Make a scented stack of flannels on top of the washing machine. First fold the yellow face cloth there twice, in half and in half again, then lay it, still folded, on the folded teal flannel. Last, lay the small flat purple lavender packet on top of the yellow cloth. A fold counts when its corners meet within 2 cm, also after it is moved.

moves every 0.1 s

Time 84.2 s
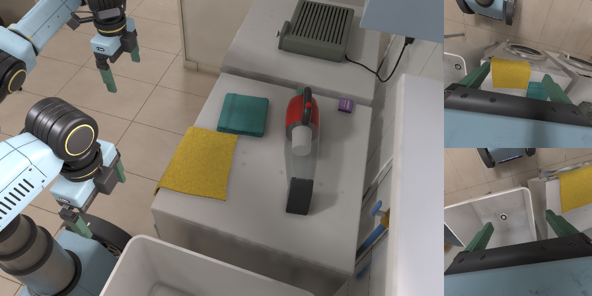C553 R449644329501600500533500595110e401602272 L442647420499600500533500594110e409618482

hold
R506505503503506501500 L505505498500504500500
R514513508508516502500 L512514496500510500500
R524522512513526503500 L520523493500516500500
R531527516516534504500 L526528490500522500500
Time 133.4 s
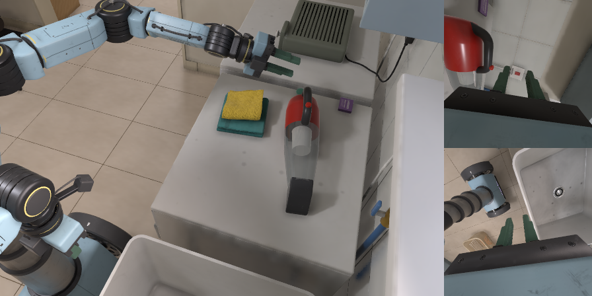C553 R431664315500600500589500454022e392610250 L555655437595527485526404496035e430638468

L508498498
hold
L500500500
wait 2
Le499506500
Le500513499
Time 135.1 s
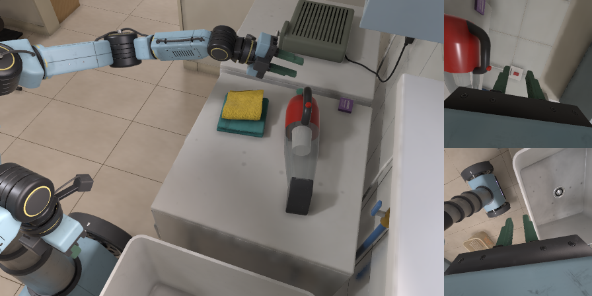C553 R431663315500600500589500454022e392609250 L556655437596525485525403496035e432657461

Le503519487
Le504520484
Le504518483
L500500500e505517481
L500500500500500500500e505517478
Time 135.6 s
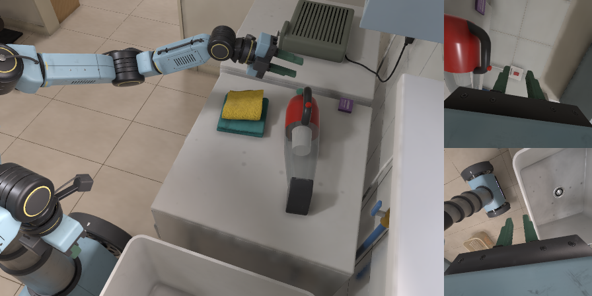C553 R431663315500600500589500454022e392609250 L556655437596525485525403496035e434667452

Le506515476
L501501499e506513475
Le507512473
Le507510472
L500500500e507506474
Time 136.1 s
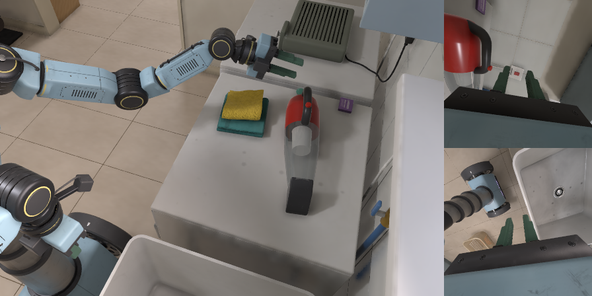C553 R431664315500600500589500454022e392610250 L556655437596525485525403496035e437674438

Le504503484
hold
hold
hold
R500501500 L500501499
R500506500e500506500 L500506500e500506500
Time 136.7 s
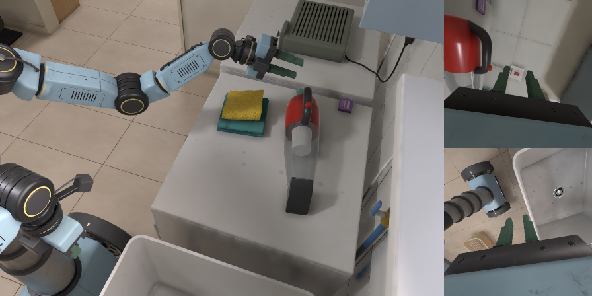C553 R431664315500600500589500454022e392610250 L556655437596525485525403496035e438675434

R500514500e500514500 L500514500e501514500
R500521500e500520500 L500521500e500520501
R500525500e501523500 L500525500e499522501
R500523500e501522500 L500523500e500520500
R500519500e500519500 L500520500e500519500
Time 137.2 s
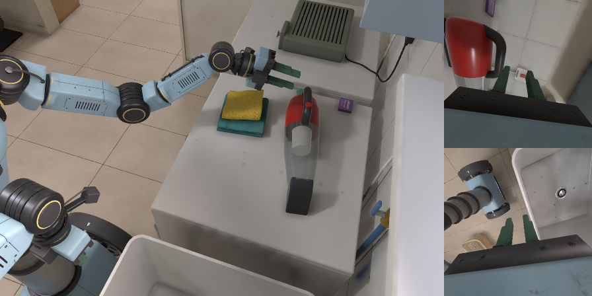C553 R431675315500600500589500454022e392620250 L556666437596525485525403496035e438685434

R500519500e500518500 L500519500e500519500
R500519500e500519500 L500519500e501518500
R500518500e500518500 L500518500e501518500
R500517500e500518500 L500518500e501518500
R500516500e500518500 L500517500e501518500
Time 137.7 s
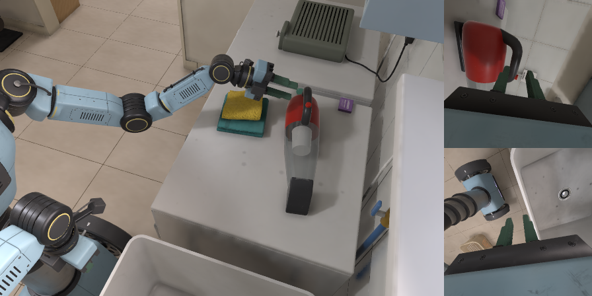C553 R431685315500600500589500454022e392630250 L556677437596525485525403496035e438696434

R500513500e499516501 L500513500e502516500
Re499508501 Le502509500
hold
L500498500500500500500
L500501500
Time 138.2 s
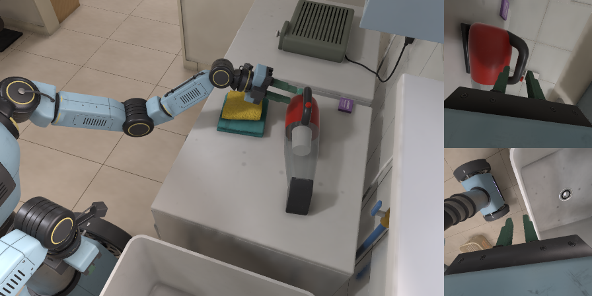C553 R430688315500600500589500454022e392634250 L556680437596525485525403496035e438700434

hold
L501501500
L508499498
L515497497500501501500
L516499497
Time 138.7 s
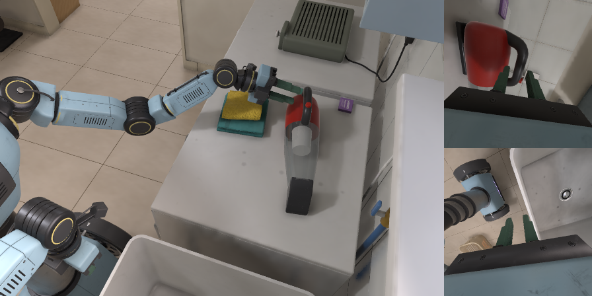C553 R430688315500600500589500454022e392634250 L559679437595526485525403496035e441696433

L514501498
L512502497
L512503497
L512503498
L511503498
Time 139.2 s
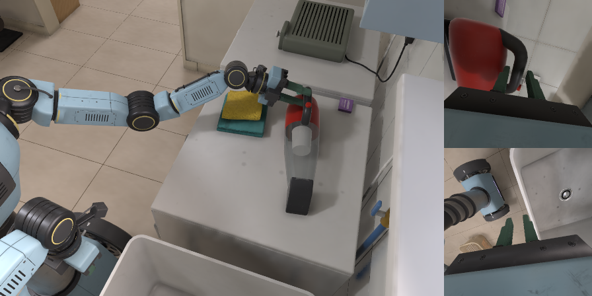C553 R431689315500600500589500454022e392634250 L567680435595526484526404496035e445689431

L510503498
L510503498
L506502499
hold
hold
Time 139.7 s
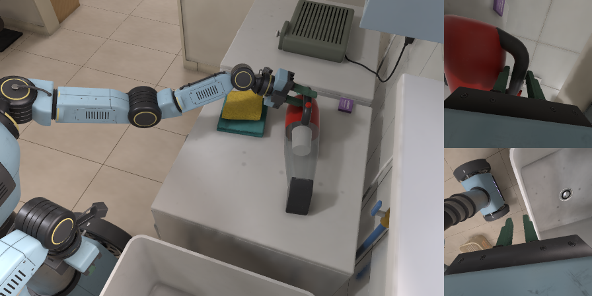C553 R431689315500600500589500454022e392634250 L571681435595526484526404496035e447684429

hold
L500500500500500500465
hold
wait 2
L500498500
L500496500
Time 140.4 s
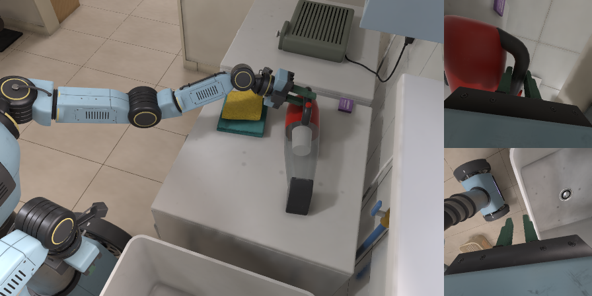C553 R431689315500600500589500454022e392634250 L571682434595527484526404495025e447684429

L500494500
L500492500
L499489501
L499488501
L499490500
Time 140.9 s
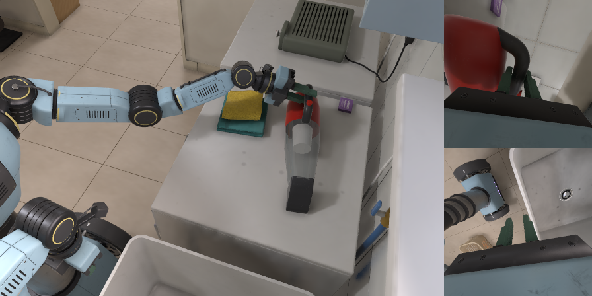C553 R431689315500600500589500454022e392634250 L571679435595527485526404493025e447683429

L499492499497500499500
L499494499496500499500
hold
L499497500496499500500
hold
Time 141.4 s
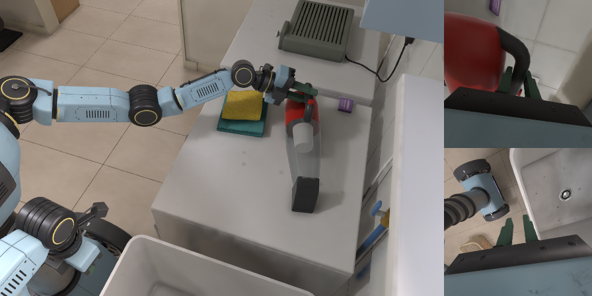C553 R431689315500600500589500454022e392634250 L571678435595527485526404496025e447682429

hold
hold
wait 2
L498495499
hold
hold
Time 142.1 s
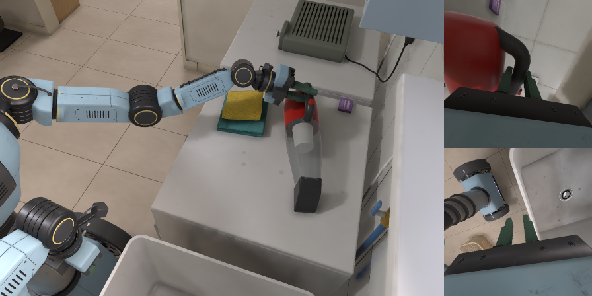C553 R431689315500600500589500454022e392634250 L571678434595527485526404496025e447682429

hold
L493499495497494500500
L486499491497487500500
L484500488497485499500
L486501491497486498500e493525479
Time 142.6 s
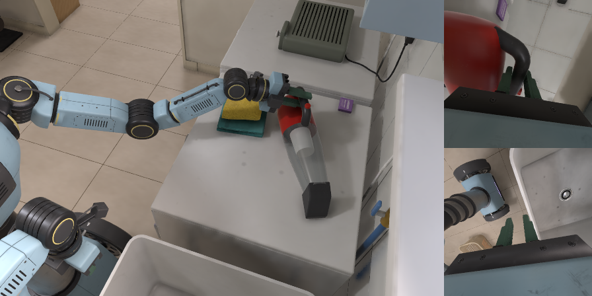C553 R431689315500600500589500454022e392634250 L566679431596526499526404501025e444692425

L491505495497491499500e495516484
L496508498500497500510e497508494
L499505499501500500507
hold
hold
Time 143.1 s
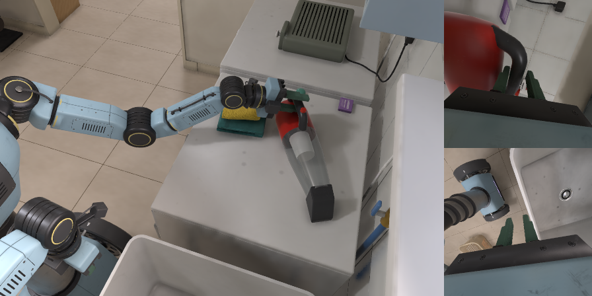C553 R431689315500600500589500454022e392634250 L564681430597525506525403504035e443697421

L500504500500501500500
L500503499499507499500
L500501499497512499500
L500500498497515498500
L500499497497516497500
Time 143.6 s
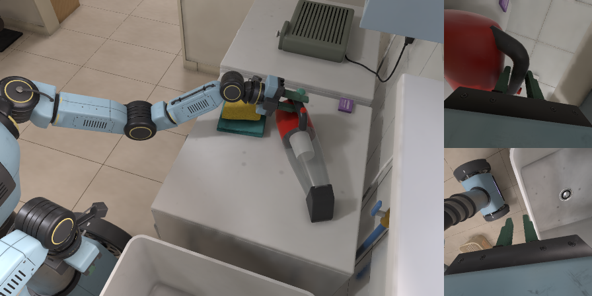C553 R431689315500600500589500454022e392634250 L564681429597523490523403503032e442696427

L499500497497515497500
L499499498497515497500
L499499498497516497500
L499499497497516496500
L499499497497514496500
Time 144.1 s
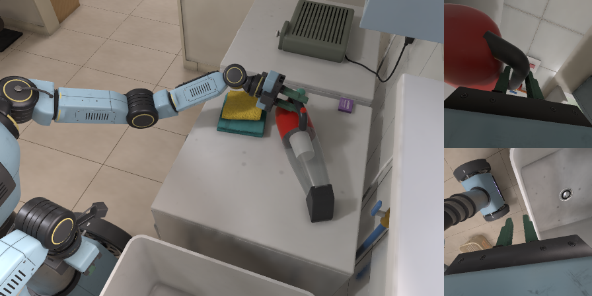C553 R431689315500600500589500454022e392634250 L564681428590515459518402502032e443691434

L499499497498512497500
L499499498499508498500
hold
L500500500
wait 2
L500500500
L500501500
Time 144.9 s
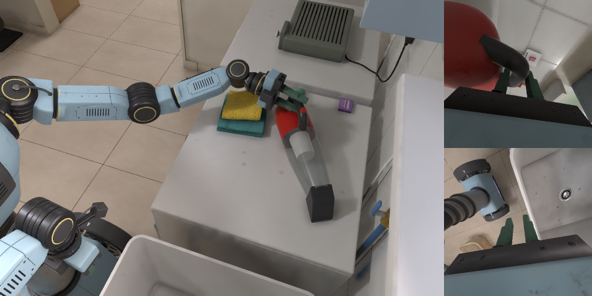C553 R431689315500600500589500454022e392634250 L563681427586512451515401502032e445685435

hold
L501501500
hold
L500500500
hold
L500500500500500500468
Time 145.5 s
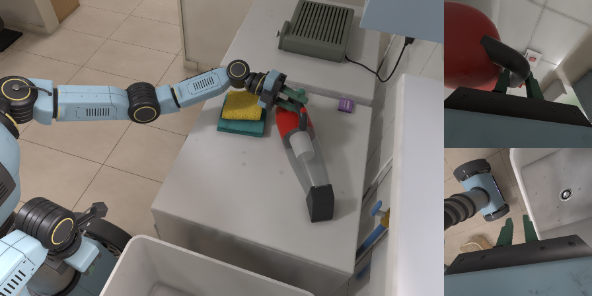C553 R431689315500600500589500454022e392634250 L564681428586512451515401502032e445685435

hold
hold
hold
L499494500502499500500
L498484501506499501500
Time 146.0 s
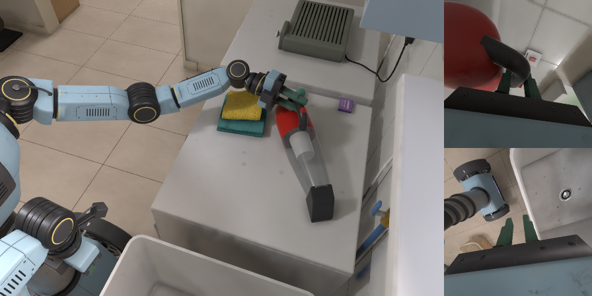C553 R431689315500600500589500454022e392634250 L563681427586513451516401502025e445686435

L498473502509498501500
L497468503511498501500
L496468503510498501500
L496469505509497500500
L496471506507494500500
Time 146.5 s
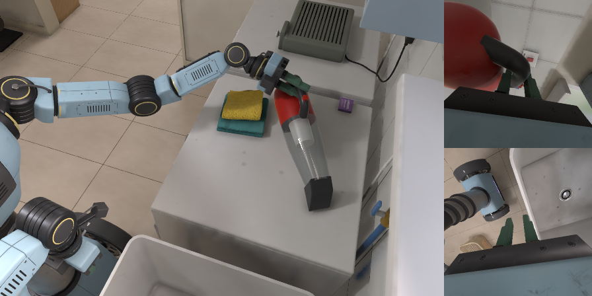C553 R431689315500600500589500454022e392634250 L562667429587525458519403483025e446680438

L496474509504491500500
L496476510501490499500
L496477511500490499500
L495477512500490500500
L495477512501490500500
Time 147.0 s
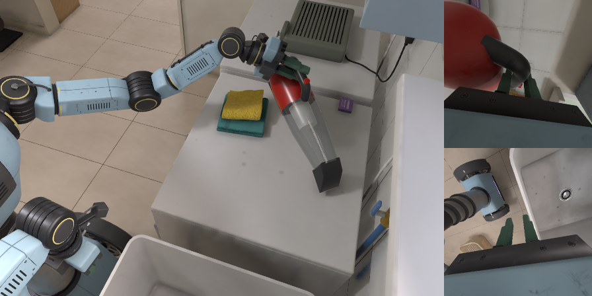C553 R431689315500600500589500454022e392634250 L561656435593530477525406479025e445678440

L495478511501490500500
L496481510501491500500
L497485507500494499500
hold
L499496500
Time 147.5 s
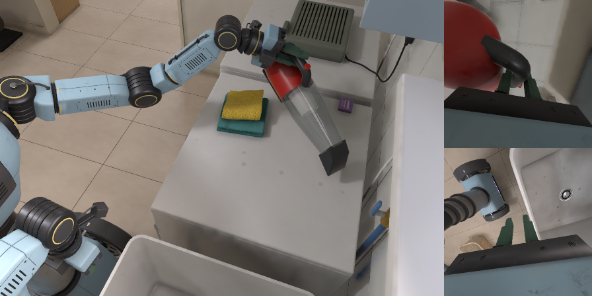C553 R431689315500600500589500454022e392634250 L559649439594532492530407479025e446674440

hold
hold
hold
hold
L498496498
hold
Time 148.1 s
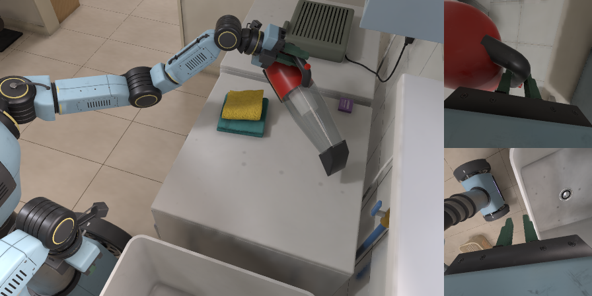C553 R431689315500600500589500454022e392634250 L559649439594532491530407479025e446674440

L498496499
hold
hold
L498495507498494498500
L497495514498489498500
L497496516499487498500
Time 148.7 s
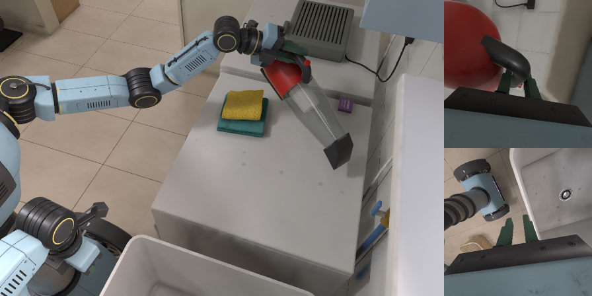C553 R431689315500600500589500454022e392634250 L559649442595531499530406482025e446675440

L497497516498487498500
L497497516498488498500
L496496516498488499500
L496497516498488499500
L497496515498488498500
